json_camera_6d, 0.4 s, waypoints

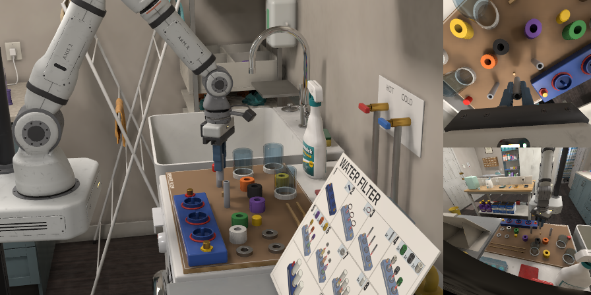R -4 45 1708, 3 94 33, -35 32 -88, 15. Base. Camera 708, -3 -94 -33
{"arm": {"position": [-0.004, 0.045, 1.708], "rotation": [0.936, 0.088, -0.340, -0.349, 0.318, -0.881], "gripper": 0.015}, "base": [0.000, 0.000, 0.000]}

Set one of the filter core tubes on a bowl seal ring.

{"arm": {"position": [-0.053, 0.050, 1.630], "rotation": [0.936, 0.081, -0.342, -0.350, 0.315, -0.882], "gripper": 0.000}, "base": [0.000, 0.000, 0.000]}
